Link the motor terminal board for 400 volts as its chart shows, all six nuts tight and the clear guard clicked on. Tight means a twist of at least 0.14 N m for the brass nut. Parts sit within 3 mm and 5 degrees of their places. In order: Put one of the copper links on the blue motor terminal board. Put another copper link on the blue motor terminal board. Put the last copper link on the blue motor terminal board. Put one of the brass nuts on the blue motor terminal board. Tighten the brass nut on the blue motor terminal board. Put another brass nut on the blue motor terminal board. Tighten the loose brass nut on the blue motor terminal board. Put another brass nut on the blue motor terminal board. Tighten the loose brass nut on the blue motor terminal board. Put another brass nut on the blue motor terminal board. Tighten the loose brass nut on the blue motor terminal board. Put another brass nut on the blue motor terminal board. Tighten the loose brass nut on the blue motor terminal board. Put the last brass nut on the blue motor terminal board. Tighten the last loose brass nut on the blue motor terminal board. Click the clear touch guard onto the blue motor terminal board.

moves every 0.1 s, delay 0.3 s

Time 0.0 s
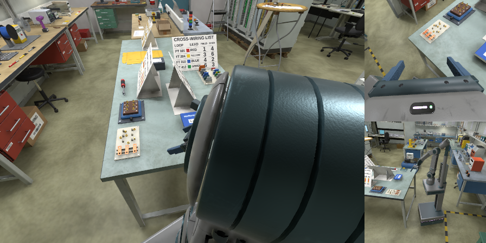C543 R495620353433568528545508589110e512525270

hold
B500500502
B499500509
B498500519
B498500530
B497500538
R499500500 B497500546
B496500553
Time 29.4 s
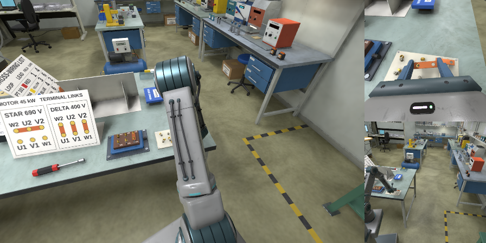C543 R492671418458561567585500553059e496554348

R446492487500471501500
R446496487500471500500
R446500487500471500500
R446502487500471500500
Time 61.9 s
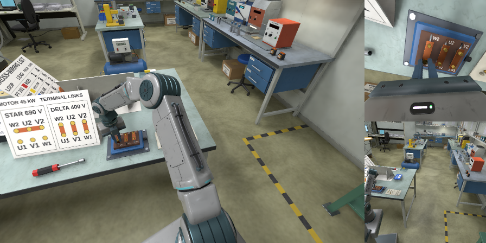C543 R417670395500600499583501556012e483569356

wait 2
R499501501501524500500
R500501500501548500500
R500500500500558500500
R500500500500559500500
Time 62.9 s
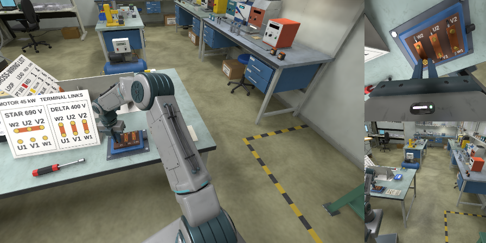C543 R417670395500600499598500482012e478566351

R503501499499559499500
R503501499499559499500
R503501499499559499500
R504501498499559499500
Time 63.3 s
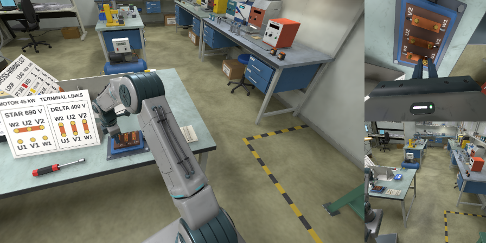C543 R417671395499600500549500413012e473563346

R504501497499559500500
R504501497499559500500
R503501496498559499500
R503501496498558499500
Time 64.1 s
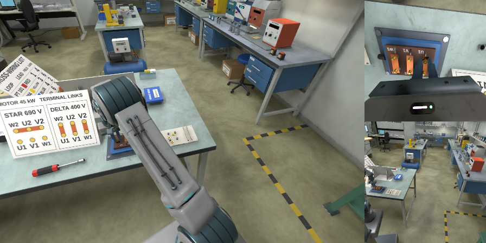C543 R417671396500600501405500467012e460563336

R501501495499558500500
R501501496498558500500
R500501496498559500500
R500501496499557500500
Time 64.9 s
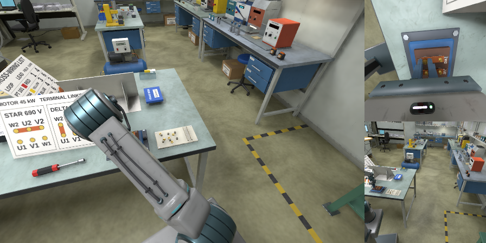C543 R418671396501600500492500600012e447567326

hold
hold
R499501498500499500515
R499501498500499500509
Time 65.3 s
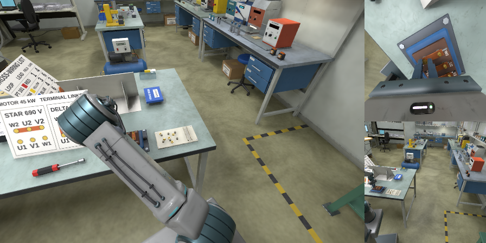C543 R418671396501600500515500599012e446568325

hold
hold
hold
hold
hold
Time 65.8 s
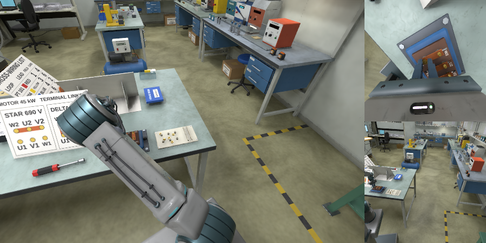C543 R418671396501600501515499599012e446568325

hold
R500500500499487500500
R500500501499463500500
R501499502500446500500
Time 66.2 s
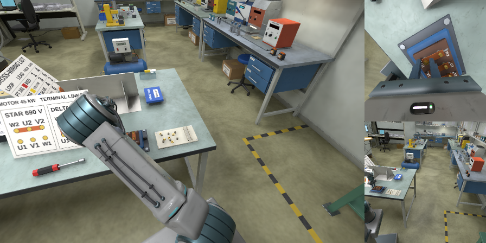C543 R418671396501600500515500599021e446568325

R501499501500440500500
R500499500500440500500
R500499500500440500500
R500499500500440500500e513495509
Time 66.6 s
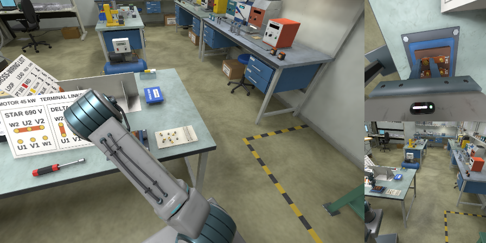C543 R418671396501600500469501595021e450566328

R500498500500440500500
R500499499500440500500
R500500500500440500500
R500500500500440500500
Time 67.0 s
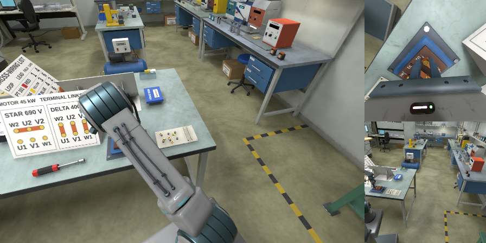C543 R418671396501600500406501535021e456564332

R500499500500440500500
R500499499500440500500
R500500500500440500500
R500500500500440500500
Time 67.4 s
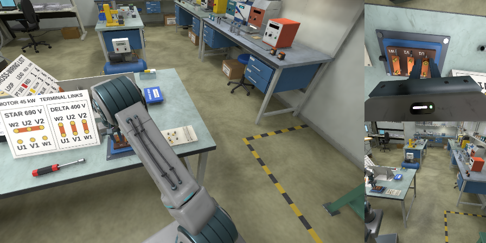C543 R417670396500600500414500448021e462562337

R500500500500440499500
R500500500500440500500
R500500500500440500500
R501500500500441500500
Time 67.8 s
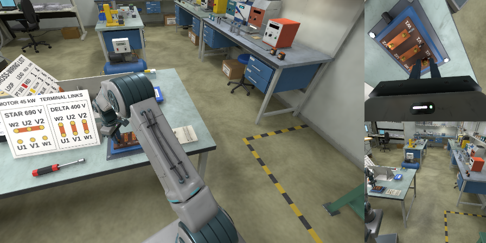C543 R417670395500600499487499401021e469562343

R500500499500441500500
R500500499500440500500
R500500500500440500500
R500500500500444500500
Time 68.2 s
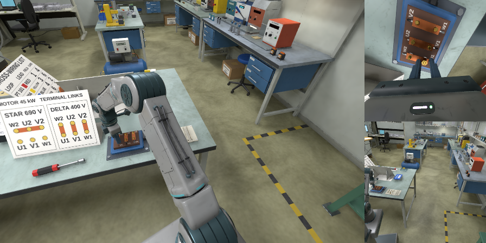C543 R417670395500600499576499435021e476565349

R500500500500450500500
R500500500500465500487
R500500500500484500500
hold
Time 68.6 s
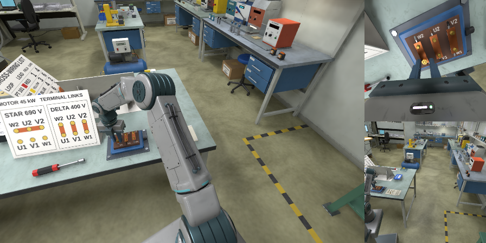C543 R417670395500600499600500506021e480567353

hold
R500500500500513501495
R500500500500537500500
R501500500500554500500
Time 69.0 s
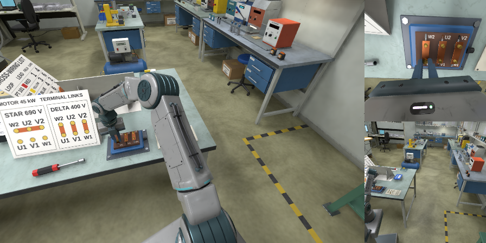C543 R417670395501600499593500538012e482568355

R501500500500560500500
R502500500500560500500
R502500500500560499500
R503500500500560499500
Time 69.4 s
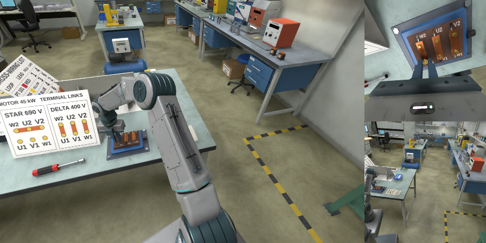C543 R417670395500600499600500492012e480566352

R503500500499560499500
R503501499499560499500
R504501499499560499500
R504501499499560499500
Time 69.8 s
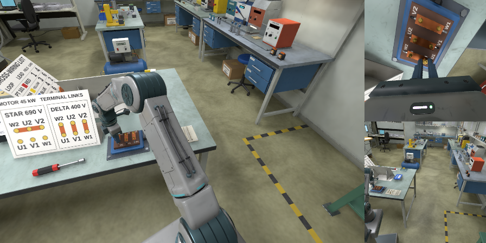C543 R417670395499600500547500412012e472563346

R504501498499561499500
R504501498499561499500
R504501497499560499500
R504501497499560499500
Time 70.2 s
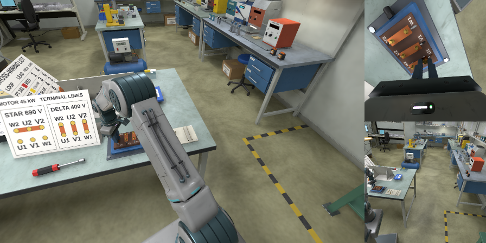C543 R417670396499600500471499404012e468562342

R504501497498560499500
R503501497498560500500e483504486
R503501497499560500500
R502501497499560499500
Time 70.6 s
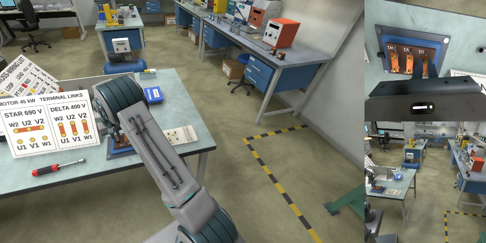C543 R417670396500600501407500463012e461562336

R502501497499560499500
R501501497499560500500
R501501498499560500500
R501501498499556500500
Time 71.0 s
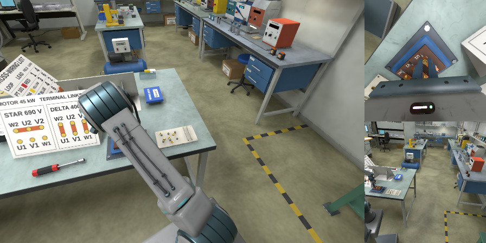C543 R417670396500600500413500550012e454564331

R500501499499549500500
R500501499500535500500
R500501499500517500500
hold
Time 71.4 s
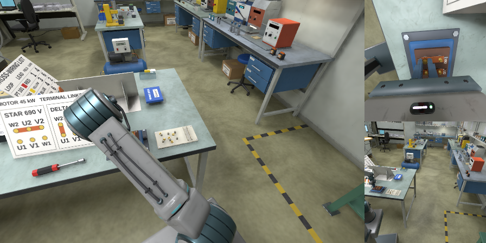C543 R418670396500600500482500598012e448567326

hold
R500501500500500500515
R500501500500500500509
hold
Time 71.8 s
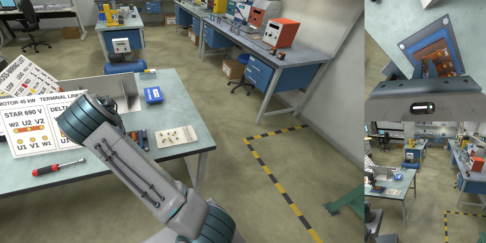C543 R418670396500600500515500599012e446568325

hold
R500499500500495500500
R500500500500475500500
R500500500500453500500
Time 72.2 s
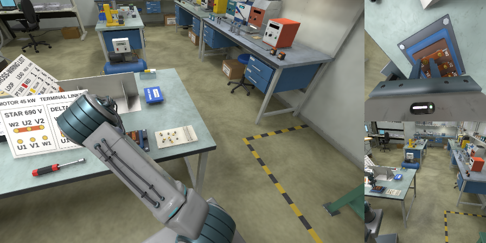C543 R418670396500600500515500599021e446568325

R500500500500442500500
R500499500500440500500
R500499500500440500500
R500500500500440500500
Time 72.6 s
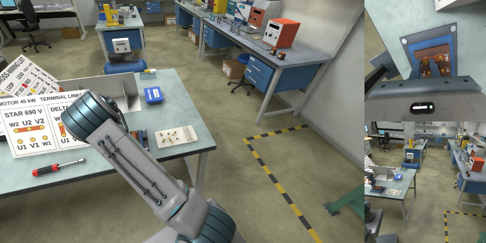C543 R418670396500600500479500598021e449566327

R500500500500440500500
R500499500500440500500
R500499500500440500500
R500500500500440500500
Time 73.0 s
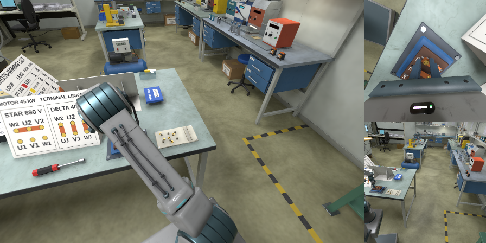C543 R418670396500600500411500545021e455564332

R500500500500440500500
R500500500501440500500
R500500500501440500500
R500500499500440499500
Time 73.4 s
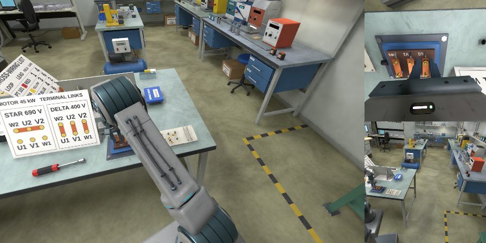C543 R417670396500600499409500458021e462563337

R500500499500440499500
R500500500500440500500
R501500500500440500500
R501500500500441500500
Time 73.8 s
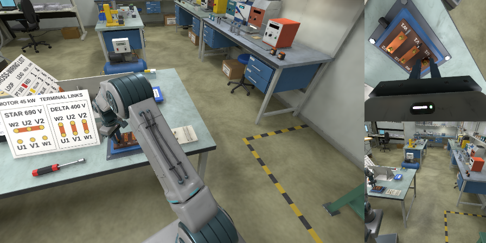C543 R417670395500600499476500403021e468562342

R500500499500441500500
R500500500500440500500
R500500500500440500500
R500500500500441500500
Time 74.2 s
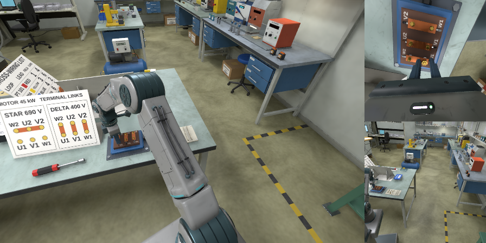C543 R417670395500600499569499427021e476564349

R500500500500447500500
R500500500500456500487
R500500500500474500500
hold
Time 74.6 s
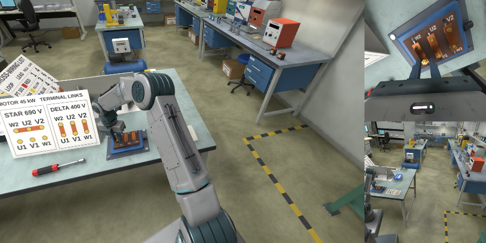C543 R417670395500600499600500507021e481567354

hold
R500500500500504500495
R500500500500525500500
R501500500500548500500
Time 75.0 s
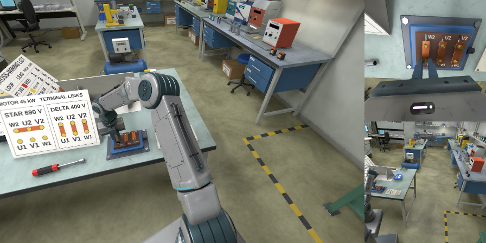C543 R417670395500600499593500538012e483568355

R501500500500558500500
R501500500500560500500
R502500500500561500500
R502500500500561500500
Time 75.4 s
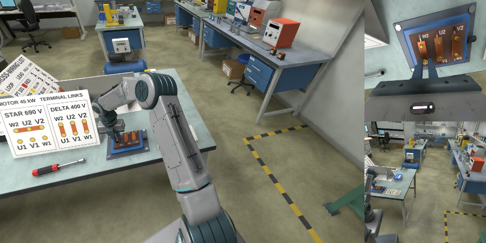C543 R417670395500600499600500503012e481567353

R503500500499560500500
R503500500499560499500
R503500499499561499500
R504500499499561499500
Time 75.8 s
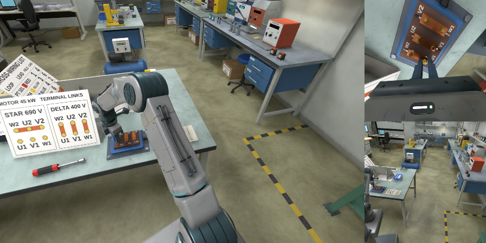C543 R417670395499600500565500424012e475564348

R504500498499560499500e482498485
R504500498499560499500
R504500498499561499500
R504501497499561499500
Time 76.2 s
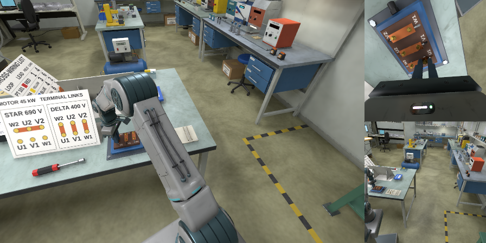C543 R417670396499600500482500402012e469563343

R503501497498560500500
R503501497498560500500
R503501497498561499500
R502501497499561499500
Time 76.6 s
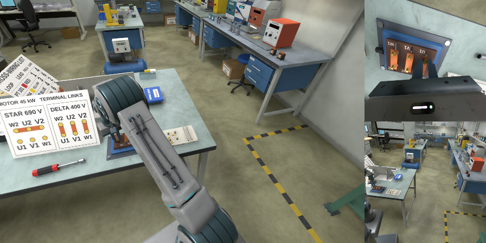C543 R417671396500600501412500453012e462562337

R502501497499560500500
R502501497499560500500
R501501498499560500500
R501501498499559500500
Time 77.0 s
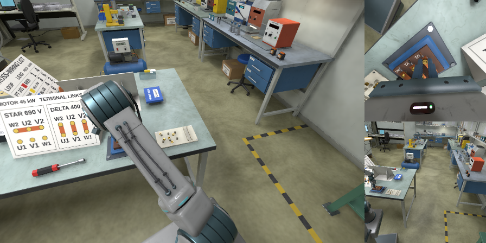C543 R417671396500600500408500540012e455564332

R501501499499554500500
R500501499499544500500
R500501499500526499500
hold
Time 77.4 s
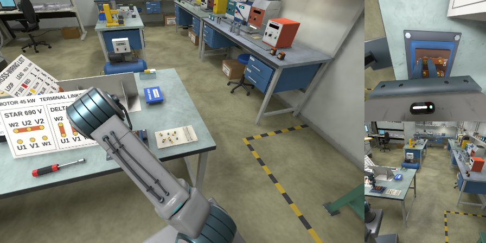C543 R418670396500600500472500596012e449566327

R500501500500501500500
hold
R500501500500500500514
R500501500500500500509
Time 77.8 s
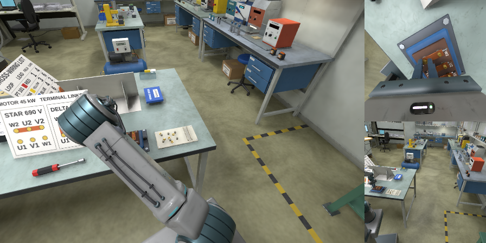C543 R418670396501600500515500599012e446568325

hold
hold
R500499500500495500500
R500499500500475500500
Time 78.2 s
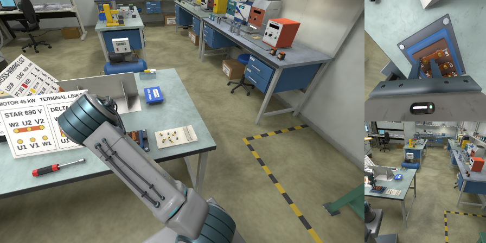C543 R418671396501600500515500599021e446568325

R500500500500453500500
R500500500500442500500
R500500500500440500500
R500499500500440500500
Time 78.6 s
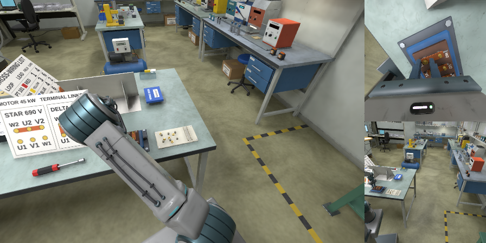C543 R418671396501600500499500600021e447567326

R500500500500440500500
R500500500500440500500
R500499499500440500500
R500499499500440500500
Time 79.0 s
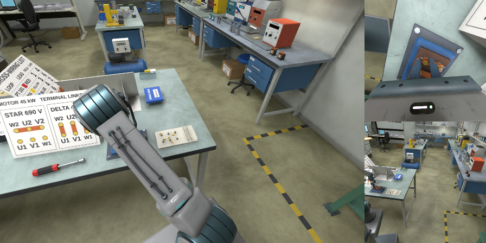C543 R418671396500600500423500564021e454564331

R500500500500440500500e511499510
R500500500500440500500
R500500500500440500500
R501500500500440500500
